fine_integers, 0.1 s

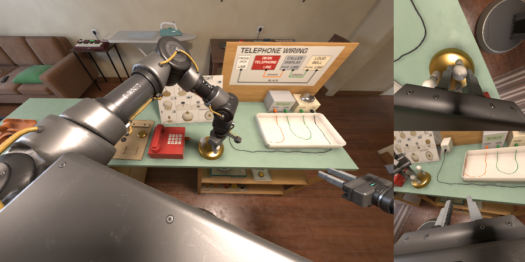R 451 -351 230, 59 50 -64, 64 -77 0, 35. L 491 61 92, 0 0 -100, -93 37 0, 33. Base. Head 22 53. Camera 119 27 703, 56 23 -80, 37 -93 0
45055,-35119,22962,-24469,-8850,-11513,3451,49127,6150,9178,17611,-26006,-38,3255,0,0,0,3812,9206

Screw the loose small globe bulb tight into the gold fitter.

45046,-35086,22973,-24473,-8851,-11514,3451,49147,6127,9174,9893,-29816,-44,3033,2,0,1,3819,9203
